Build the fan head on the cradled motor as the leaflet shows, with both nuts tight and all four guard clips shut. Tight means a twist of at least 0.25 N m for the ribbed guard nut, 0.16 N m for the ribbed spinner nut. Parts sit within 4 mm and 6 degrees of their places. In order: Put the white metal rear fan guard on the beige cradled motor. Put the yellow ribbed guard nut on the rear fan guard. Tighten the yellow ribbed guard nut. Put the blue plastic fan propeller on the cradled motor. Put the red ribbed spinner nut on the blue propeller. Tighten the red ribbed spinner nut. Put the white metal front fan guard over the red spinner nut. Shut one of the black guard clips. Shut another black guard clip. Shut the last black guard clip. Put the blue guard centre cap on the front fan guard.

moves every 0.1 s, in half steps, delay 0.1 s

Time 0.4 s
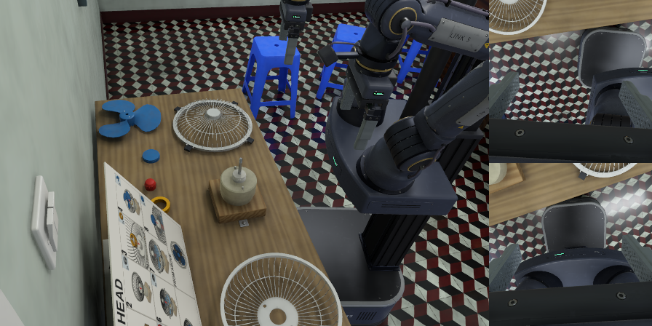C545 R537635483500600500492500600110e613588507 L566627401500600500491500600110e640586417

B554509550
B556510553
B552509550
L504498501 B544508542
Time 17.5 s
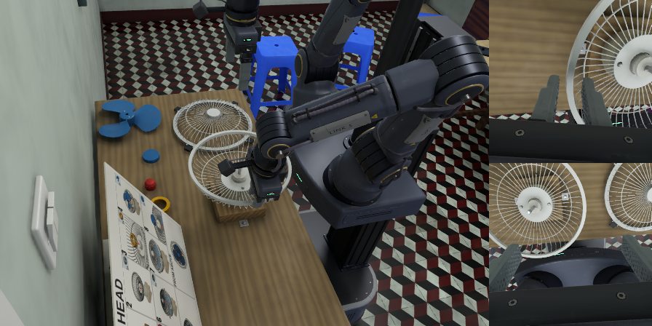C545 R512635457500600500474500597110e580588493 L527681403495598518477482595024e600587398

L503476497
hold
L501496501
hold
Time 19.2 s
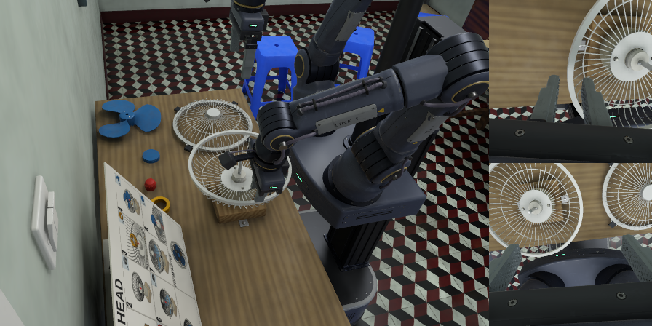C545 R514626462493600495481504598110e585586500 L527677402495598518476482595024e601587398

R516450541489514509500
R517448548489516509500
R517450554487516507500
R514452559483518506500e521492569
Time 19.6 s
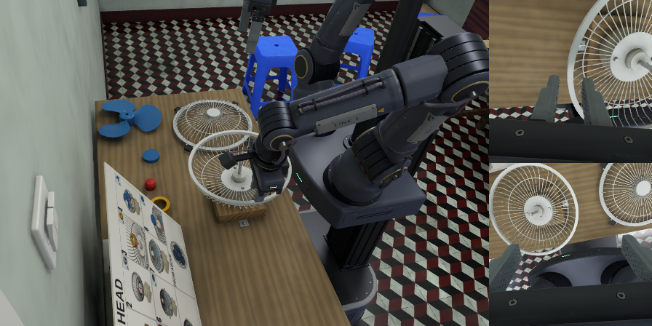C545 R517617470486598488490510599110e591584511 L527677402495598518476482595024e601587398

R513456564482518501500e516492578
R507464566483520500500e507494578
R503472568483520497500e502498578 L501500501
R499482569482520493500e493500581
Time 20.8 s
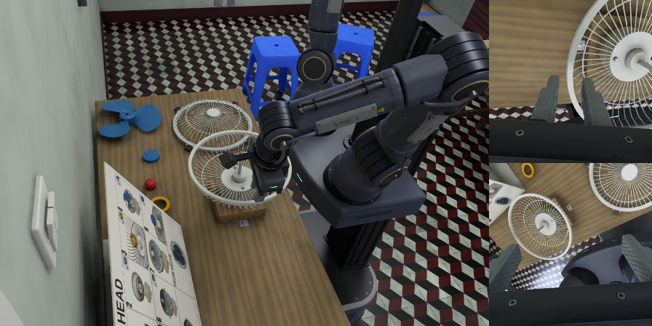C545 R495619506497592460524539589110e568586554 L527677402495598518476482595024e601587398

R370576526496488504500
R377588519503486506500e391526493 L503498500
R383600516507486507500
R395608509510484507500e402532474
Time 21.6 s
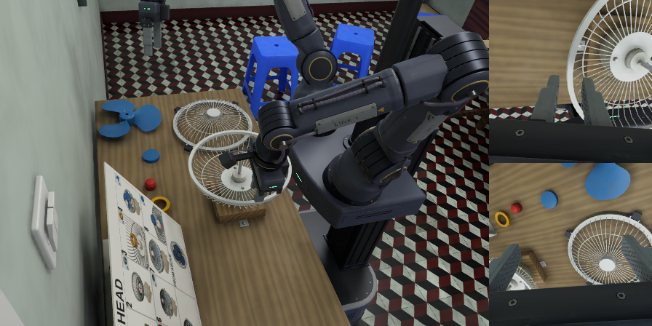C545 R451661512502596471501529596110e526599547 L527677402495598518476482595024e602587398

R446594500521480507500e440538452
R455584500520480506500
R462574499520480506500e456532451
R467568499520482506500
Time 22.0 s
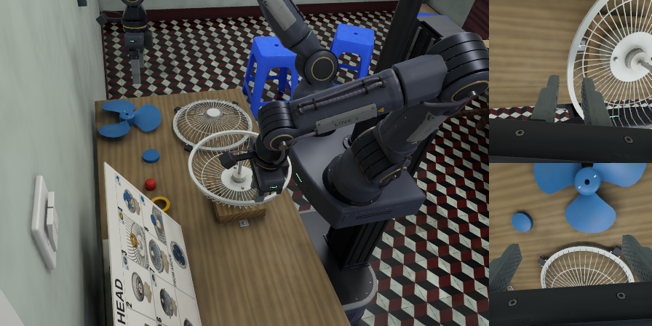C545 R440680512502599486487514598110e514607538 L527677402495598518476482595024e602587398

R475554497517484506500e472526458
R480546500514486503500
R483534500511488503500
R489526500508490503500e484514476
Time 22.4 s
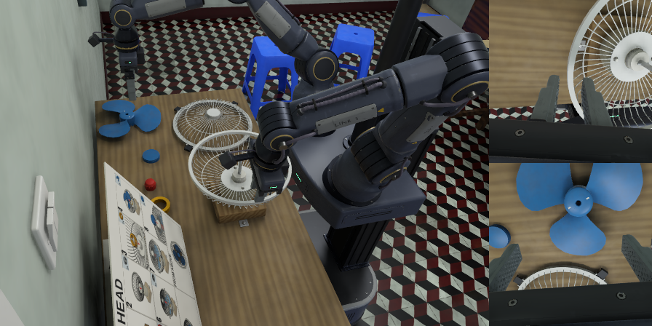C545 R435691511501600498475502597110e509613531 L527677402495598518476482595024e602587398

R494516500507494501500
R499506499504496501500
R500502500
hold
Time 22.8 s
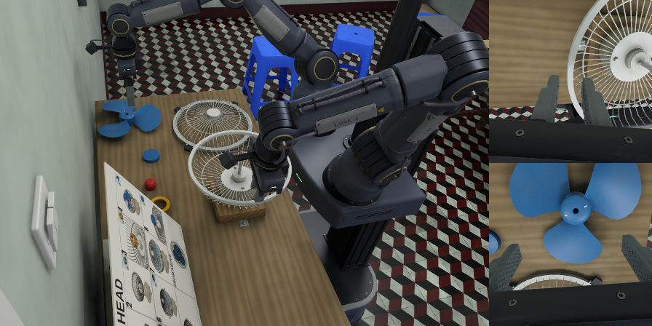C545 R434693511500600500473500596110e508613528 L527677402495598518476482595024e602587398

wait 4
R504496501
hold
hold
hold
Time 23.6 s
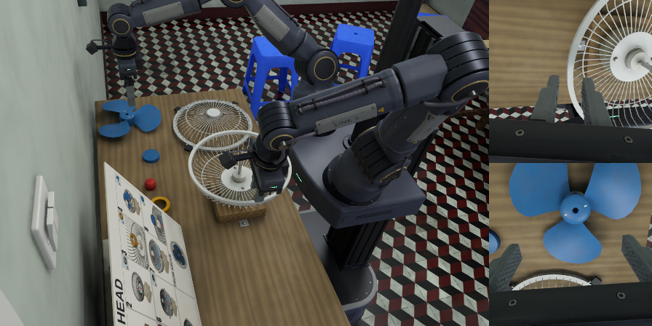C545 R435693511500600500473500596110e508613528 L527677402495598518476482595024e602587398

L496496504500498500506
L487494510500494500511
L473490521497488500500
L459488530496482499516
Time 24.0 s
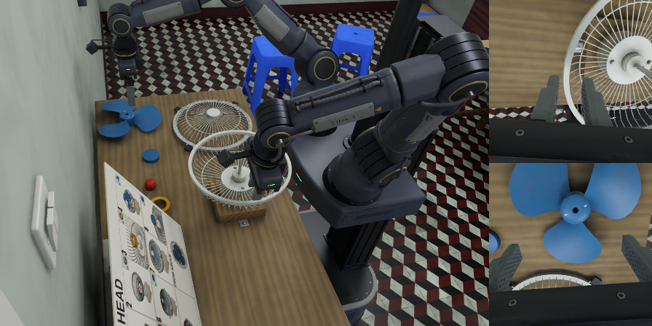C545 R435693511500600500473500596110e508613528 L523675405494599516470483594040e600587398

L442486536494474497500
L431486538493470496505
L424488543493468496500
L422492541493466496506
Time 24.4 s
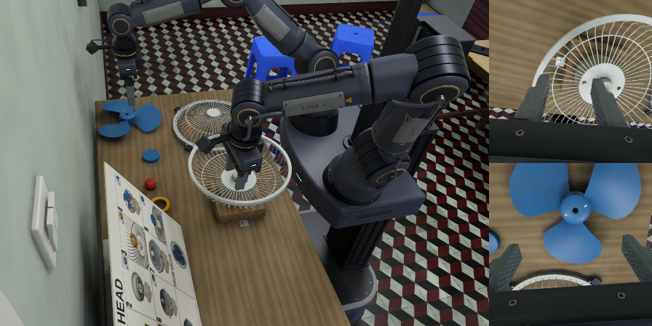C545 R435693511500600500473500596110e508613528 L508673413495599510450489586051e587589396

L424496537493466496500
L427500531493466496505
L427504529494466497500
L424506526494466497505
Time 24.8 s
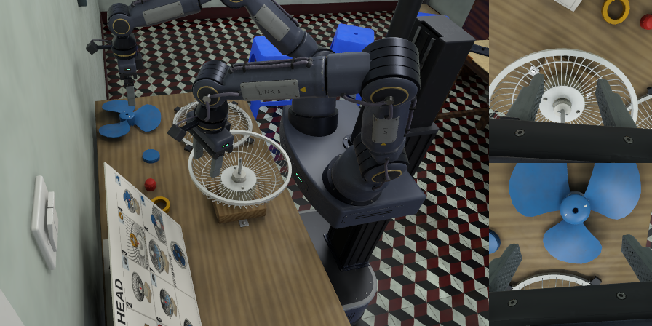C545 R435693511500600500473500596110e508613528 L494673419496600505433494574056e570593400

L417514524497466497500
L415524526497466497506
L421532520497466497500
L429534517497466497505
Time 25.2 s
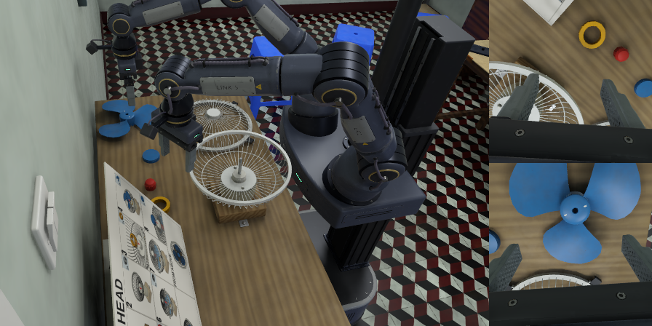C545 R434693511500600500473500596110e508613528 L477678424499600502416498555067e552601407

L449538512499468499500
L466544509497472500500
L484552504499482501500
L494562503
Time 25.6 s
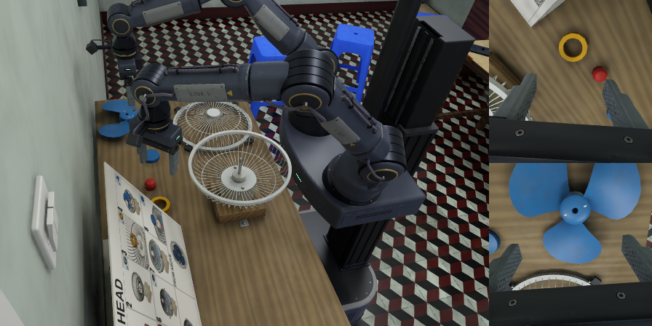C545 R435693511500600500473500596110e508613528 L468689426500600500407500537072e543607411

L499576499
L500584497e472534492
L501578496
L501564496500500500500
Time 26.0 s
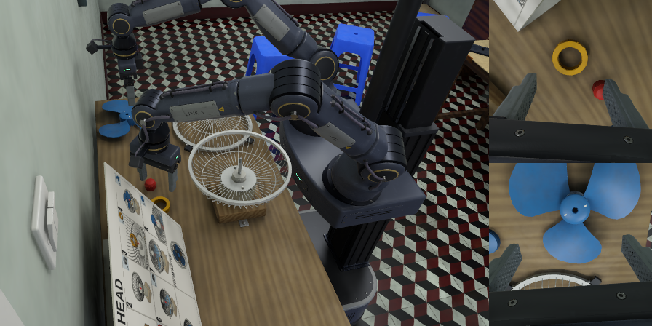C545 R434693511500600500473500596110e508613528 L468705426500600500407500537072e538613410

L501546499
L500530500
L500514500
hold
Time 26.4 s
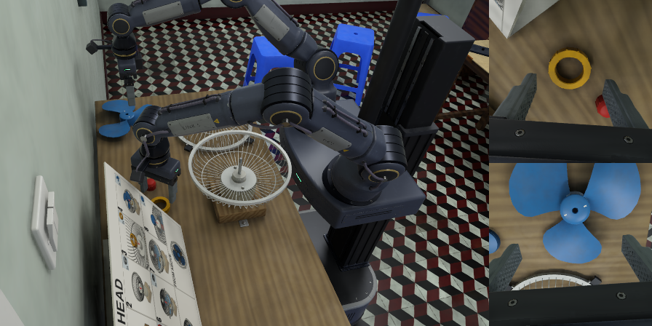C545 R435693511500600500473500596110e508613528 L467711426500600500407500537072e535616410

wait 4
L501498499
hold
L503498497
hold
hold
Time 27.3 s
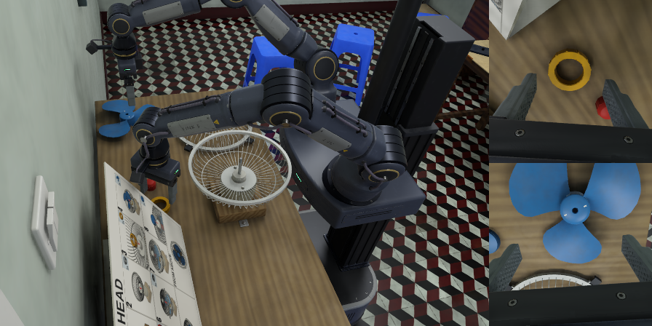C545 R435693511500600500473500596110e508613528 L467711426500600500407500537072e535616410

L503504500500500500503
L503510500500500500496
L503522500
L501534499500500500494
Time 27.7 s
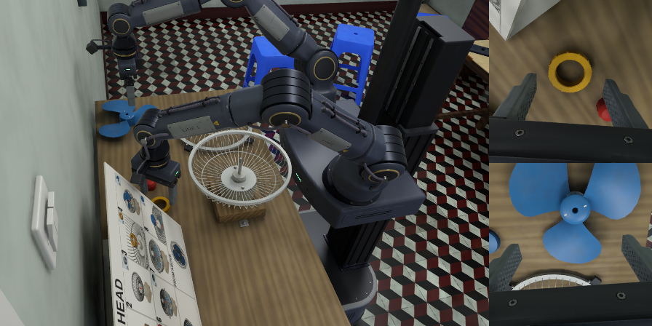C545 R435693511500600500473500596110e508613528 L467715426500600500407500537075e535617410

L501540499
L500534500
L501526501
L503514500
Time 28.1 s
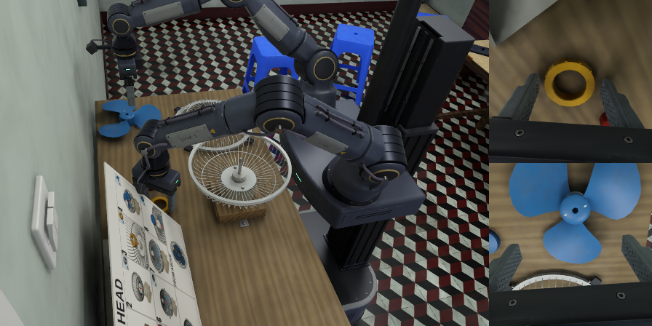C545 R434693511500600500473500596110e508613528 L467721426500600500407500537066e532621411

hold
hold
hold
L503500500500502500467
hold
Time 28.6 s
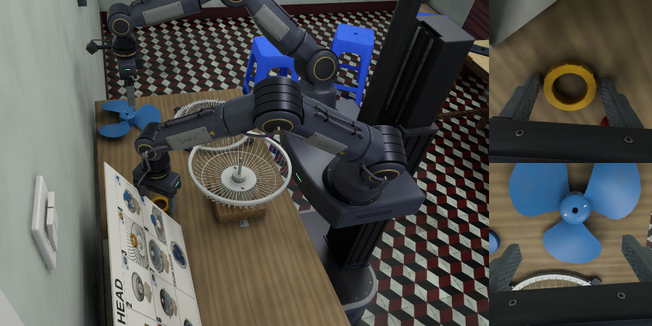C545 R435693511500600500473500596110e508613528 L467722426500600500407500538066e532621411

hold
hold
hold
hold
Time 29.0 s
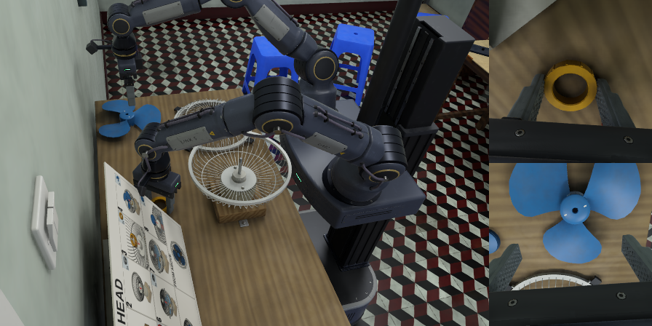C545 R435693511500600500473500596110e508613528 L467722426500600500407500538054e532621411

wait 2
L501490499
L501482499
L500470500
L501458501
L503440500
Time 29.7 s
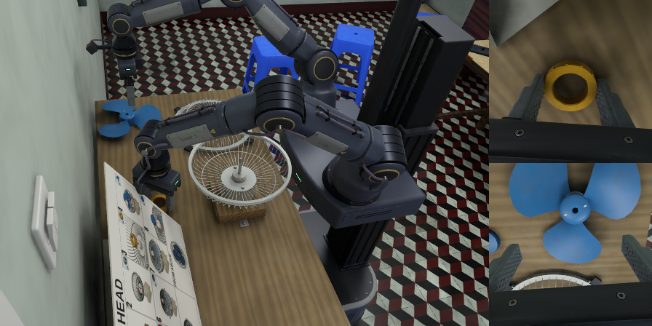C545 R435693511500600500473500596110e508613528 L467718426500600500407500538054e534619411

L506426500
L506424497
L504426499e520478494
L503426500
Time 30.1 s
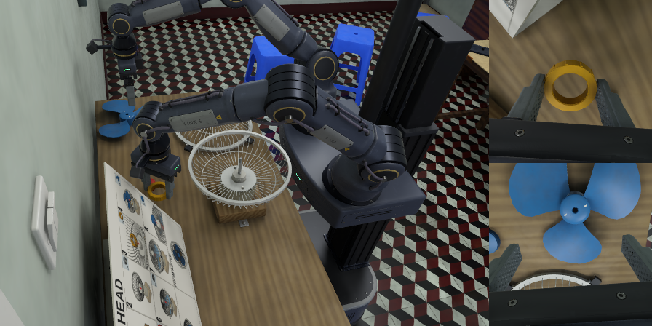C545 R435693511500600500473500596110e508613528 L468704425500600500407500538054e539612410

L503424500500498500500
L507426501500496500500
L513424501500494500500
L525428503500492500500
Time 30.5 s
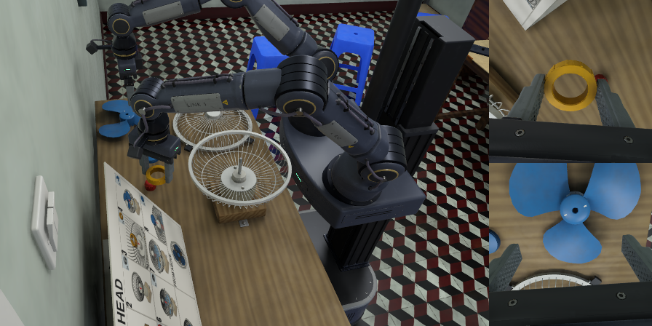C545 R434693511500600500473500596110e508613528 L469686426500600500407500536054e543607411

L537440506500490500500
L548460508500488500500
L557478508500488500500
L565486511500486500500
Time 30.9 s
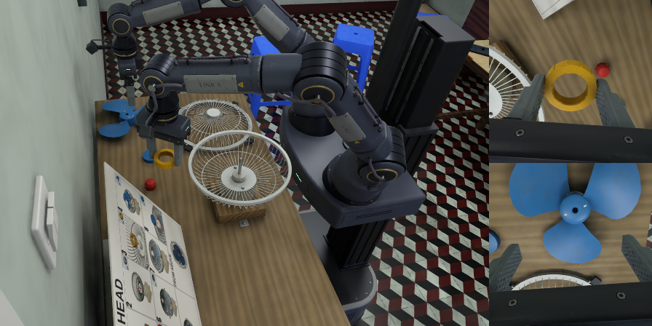C545 R435693511500600500473500596110e508613528 L476678427500600500404500529054e552599410

L574488514501486499500
L579490514501486499500
L585492514500486500500
L586492512500484500500
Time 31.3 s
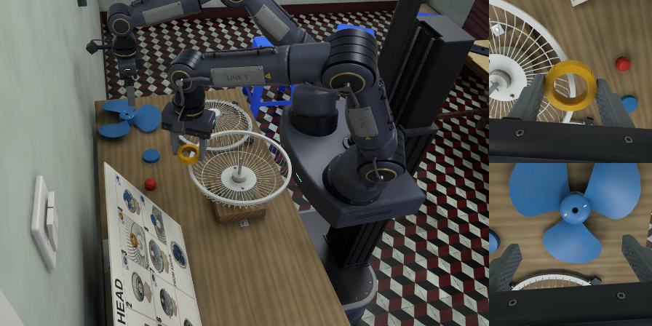C545 R435693511500600500473500596110e508613528 L494675430499600500402499518054e565592409

L585494514500484500500
L582494514500486497500
L578498515500486497500
L574514514500484500500
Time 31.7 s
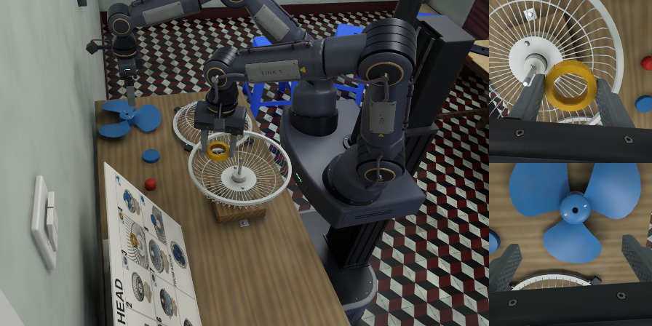C545 R435693511500600500473500596110e508613528 L508675433500600500400500509054e579587408

L567532512500484500500
L542546508500490500500
L516554501
L501554499
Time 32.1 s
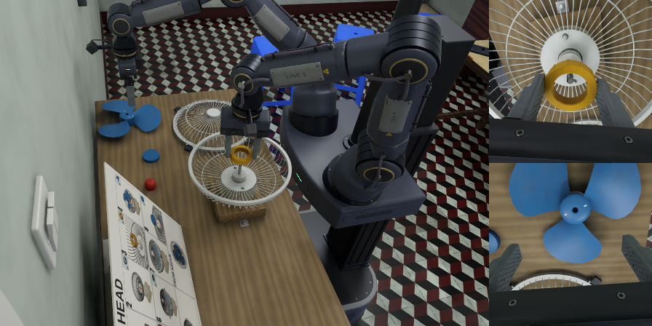C545 R435693511500600500473500596110e508613528 L519682435500600500400500500054e582586408

L500550500e469510497
L501536501
L503524500
L503510500
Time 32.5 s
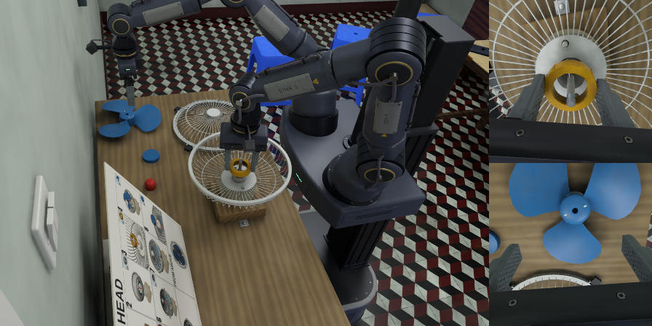C545 R435693511500600500473500596110e508613528 L519692435500600500400500500054e577588408

hold
hold
hold
L500500500
L500504500500498500500
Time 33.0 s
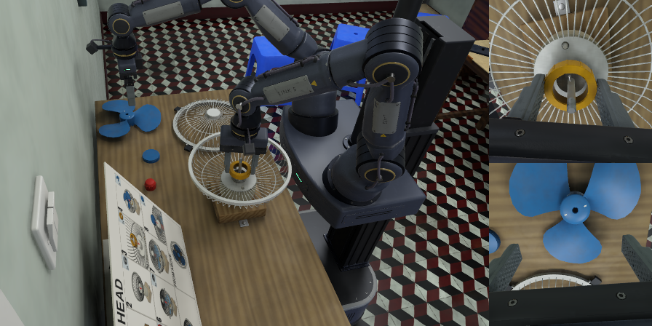C545 R435693511500600500473500596110e508613528 L519693435500600500400500500054e576588408

L500506497
L501506499500500500500
L501506499
L503506500
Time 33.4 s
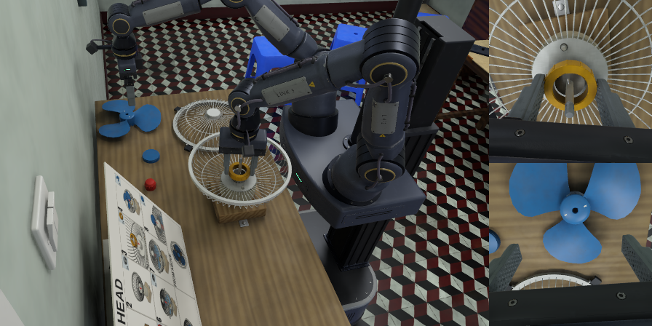C545 R435693511500600500473500596110e508613528 L519694434500600500400500499054e575588408

L501506499
L500506500
L500506500
L500506500
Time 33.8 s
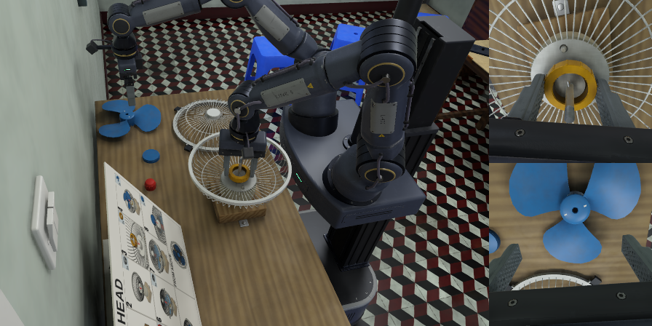C545 R435693511500600500473500596110e508613528 L519696435500600500400500499054e574588408

L500506500
L501498499
L500498500
hold
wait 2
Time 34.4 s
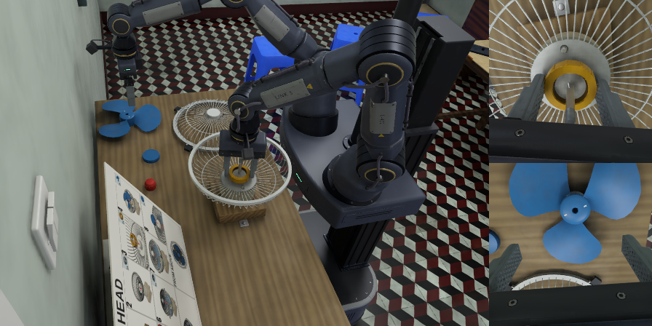C545 R435693511500600500473500596110e508613528 L519696435500600500400500499054e574588408

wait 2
L500500500500508500500
L500500500500518500500
L500502500501534501500
L500502500501548501500
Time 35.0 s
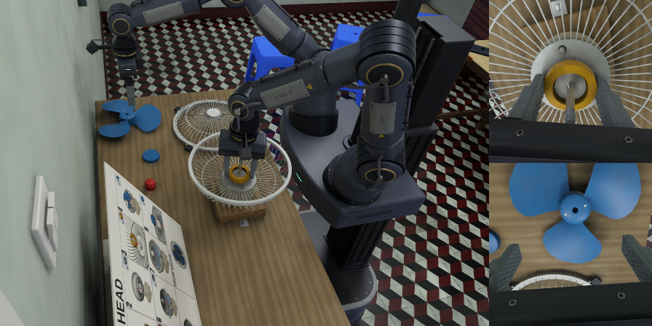C545 R435693511500600500473500596110e508613528 L519696435500600500401500516054e574589407

L500500500500562500500
L500500500500574500500
L500500500500582500500
L500500500500584500500
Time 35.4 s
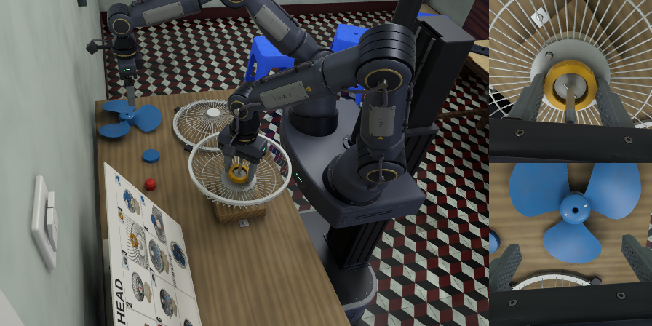C545 R435693511500600500473500596110e508613528 L519696434500600500418500558054e573590405

L500500500501586501500
L500500500501584501500
L500500500500584500500
L501500499500584500500
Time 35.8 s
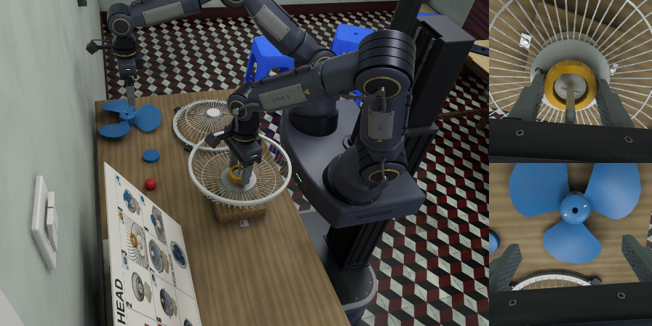C545 R435693511500600500473500596110e508613528 L518696434501600500466500594054e572591402

L501500499501584501500
L501500499501584501500
L501500499500584500500
L501500499500584500500
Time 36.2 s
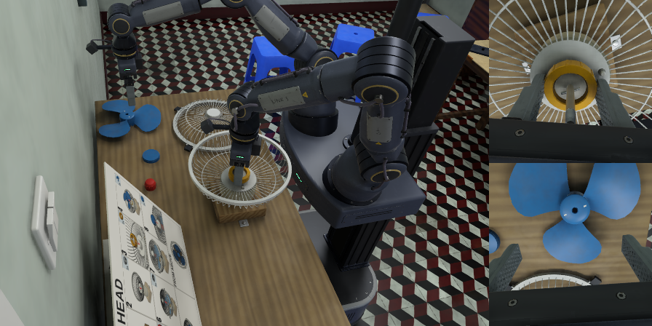C545 R435693511500600500473500596110e508613528 L518696435500600500524500597054e572592399

L501502499500586500500
L501500499500584500500
L501500499500584500500
L501500499500582500500
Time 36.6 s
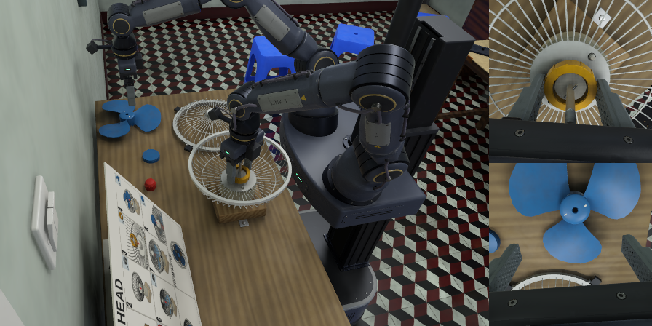C545 R435693511500600500473500596110e508613528 L518696435500600500580500560054e571594396

L500502497500582500500
L500500497500582500500
L500500497500572500500
L500500497500554500500
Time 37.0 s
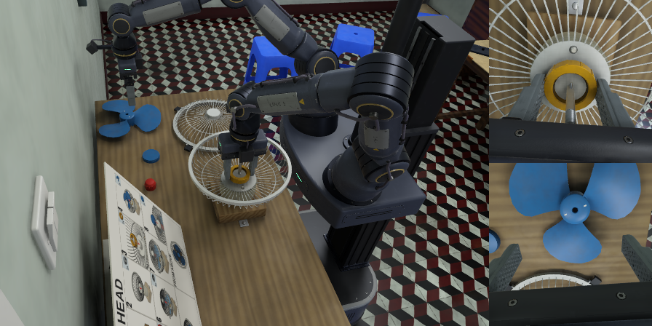C545 R435693511500600500473500596110e508613528 L518696435500600500599500511054e570596393

L500500497500532500500
hold
hold
L501500499500500500514
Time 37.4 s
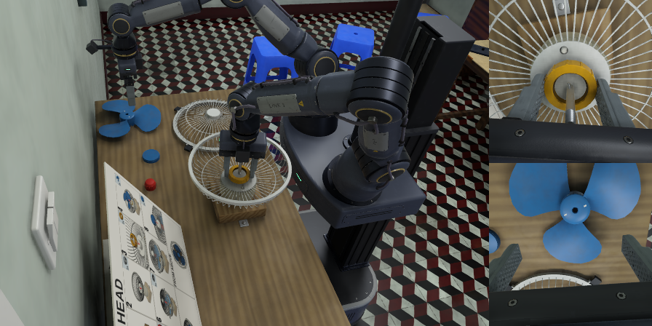C545 R435693511500600500473500596110e508613528 L518696435500600500600500501054e570597392

L501500499500500500510
hold
hold
hold
L503496500500488500500
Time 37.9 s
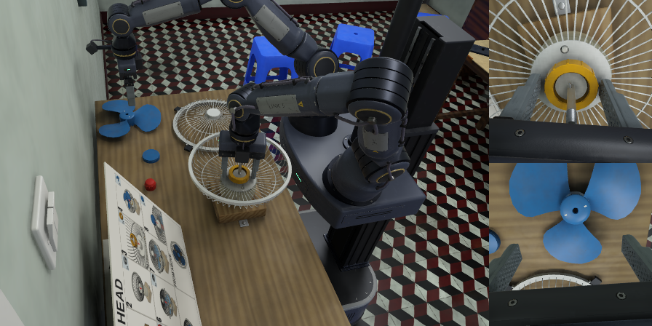C545 R435693511500600500473500596110e508613528 L518696435500600500600500501064e570597392

L501496501500470500500
L501496501500442500500
L501498501500416500500
L503498500500400500500
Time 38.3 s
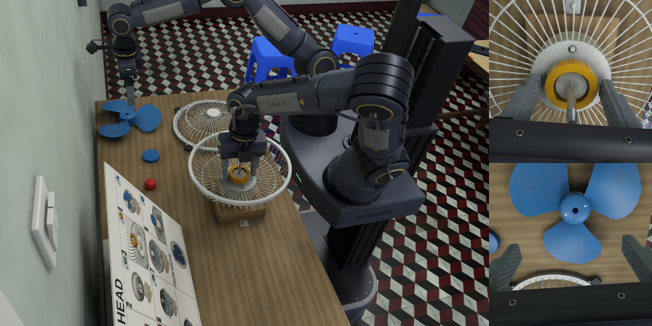C545 R435693511500600500473500596110e508613528 L518696435500600500592500539064e571595395

L503498500500396500500
L503498500500396500500
L501498501500396500500
L501500501500396500500
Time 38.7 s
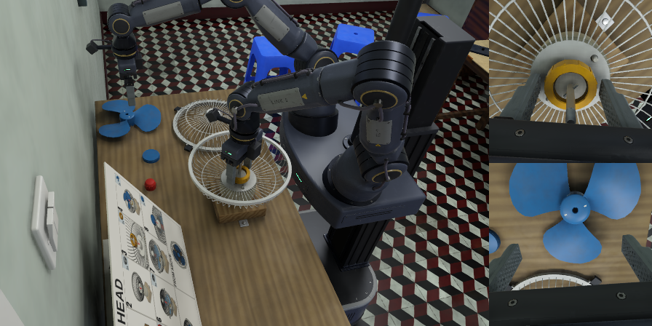C545 R435693511500600500473500596110e508613528 L518696435500600500532500595064e572592399

L500500500500396500500
L501500499500394500500
L501498499500394500500
L503498500500414500500
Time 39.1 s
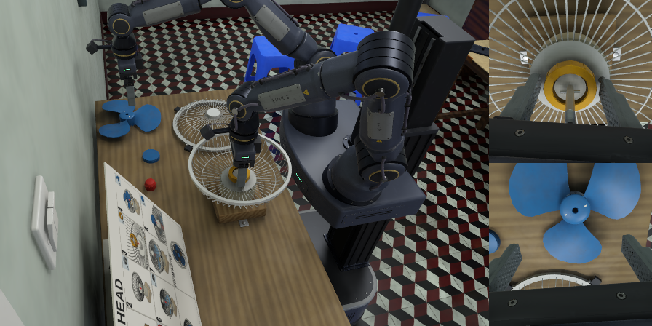C545 R435693511500600500473500596110e508613528 L518696434501600500466500594064e573590403

L501498501499440501500
L501498501499466501500
L503500500500486500500
hold
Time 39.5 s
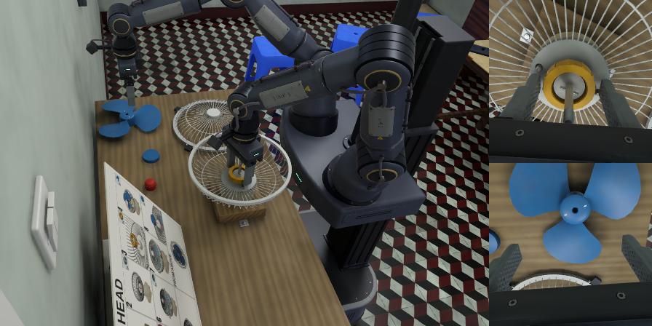C545 R435693511500600500473500596110e508613528 L518696435500600500440500580064e573590405

hold
L501498499501502501496
hold
L503498500500500500500
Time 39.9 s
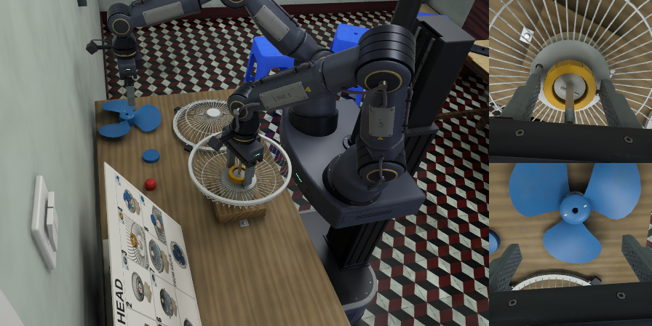C545 R435693511500600500473500596110e508613528 L518696434500600501440499580060e574589405

L501500501500500500496
L501500501
L503498500500500500496
L503498500
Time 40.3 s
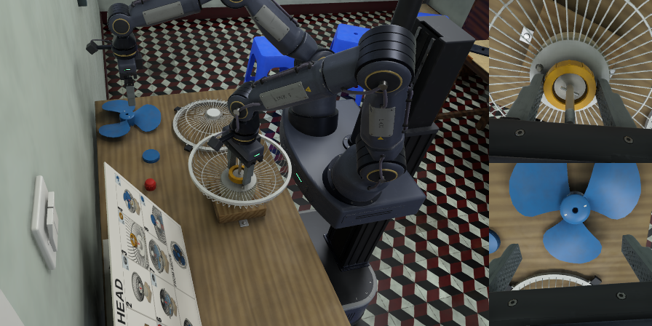C545 R435693511500600500473500596110e508613528 L518696434500600500440500580055e573590405

L501498501500500500496
hold
hold
hold
hold
hold
hold
L503498500
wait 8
L503498500500504500500
L503498500500516500500
L503498500500526500500
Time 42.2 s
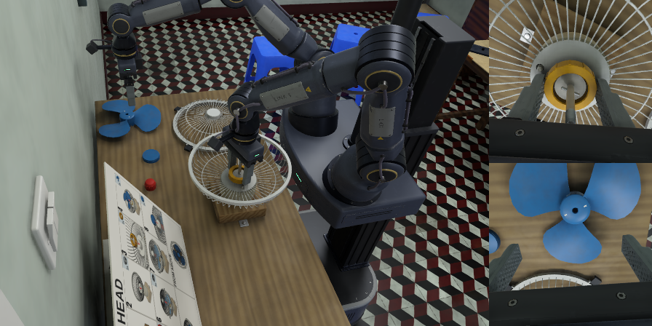C545 R435693511500600500473500596110e508613528 L518696434500600500444500583054e573590405

L503498500500532500500
L503498500500532500500
L501498499500532500500
L501498499500532500500
